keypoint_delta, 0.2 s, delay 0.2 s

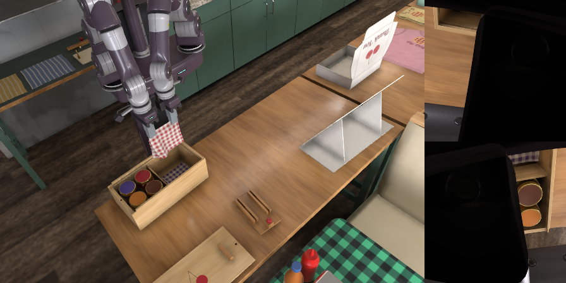R -316 807 854, 0 100 0, 68 0 -73, 2. L -238 809 926, 0 100 0, -68 0 73, 3. Base. Camera 1092, -7 71 70, 99 10 0

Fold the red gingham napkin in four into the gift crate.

R502500501502499497496499503 L502500501503500498496500504 B500500500
